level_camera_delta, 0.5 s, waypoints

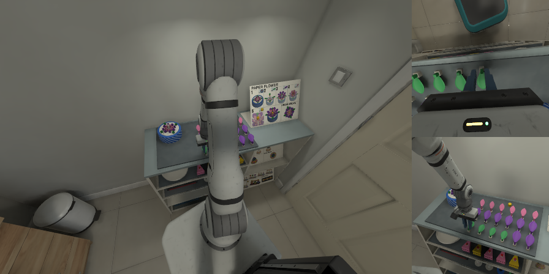R 4 660 501, 1 100 -5, -97 0 -26, 18. Camera 724, 0 73 68, 100 0 0

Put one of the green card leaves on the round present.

R496522501500500500482
